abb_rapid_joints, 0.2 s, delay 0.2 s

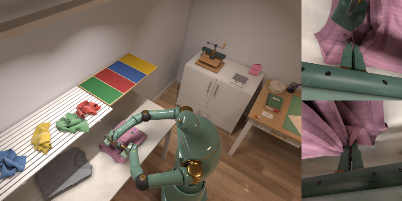R joints 95 4 -88 51 84 -104 -66, 710 -119 836, 37 -34 -86, 55 83 -9, 5. L joints 106 19 -107 98 84 -59 73, 567 -23 836, 36 -36 -86, -56 -82 11, 4. Torso joints 214. Base. Camera 444 860 2302, -3 -71 -70, -100 -3 8
T_ROB_R: MoveAbsJ [94.9,4.5,-88.0,51.2,84.4,-103.9,-65.8], vmax, fine, tool0;
T_ROB_R: g_MoveTo 4.7;
T_ROB_L: MoveAbsJ [106.2,19.0,-106.6,98.3,83.7,-58.6,72.7], vmax, fine, tool0;
T_ROB_L: g_MoveTo 3.6;
Set_torso [214.0];
Set_base [0.0,0.0,0.0];

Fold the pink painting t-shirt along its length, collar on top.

T_ROB_R: MoveAbsJ [92.9,7.0,-87.2,55.2,78.4,-93.8,-64.0], vmax, fine, tool0;
T_ROB_R: g_MoveTo 30.3;
T_ROB_L: MoveAbsJ [107.9,16.2,-110.6,96.4,83.3,-63.2,73.9], vmax, fine, tool0;
T_ROB_L: g_MoveTo 30.7;
Set_base [0.0,0.1,0.0];
